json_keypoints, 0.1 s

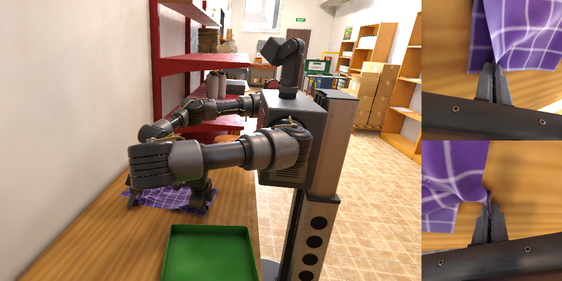R 612 134 817, 34 14 -93, -31 95 3, 2. L 324 120 825, -7 -41 -91, -21 -89 41, 2. Base. Camera 224 930 1414, 10 -93 -36, -99 -12 4
{"right": {"points": [570.8, 117.3, 929.1, 615.0, 123.0, 817.2, 608.2, 144.0, 817.8]}, "left": {"points": [332.1, 169.1, 934.2, 321.5, 110.4, 829.5, 326.1, 129.7, 820.5]}, "base": [0.0, 0.0, 0.000]}

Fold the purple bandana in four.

{"right": {"points": [577.5, 111.0, 943.8, 620.2, 115.2, 831.2, 613.9, 135.9, 831.7]}, "left": {"points": [331.5, 164.7, 942.4, 321.1, 105.4, 837.9, 325.8, 125.6, 828.5]}}
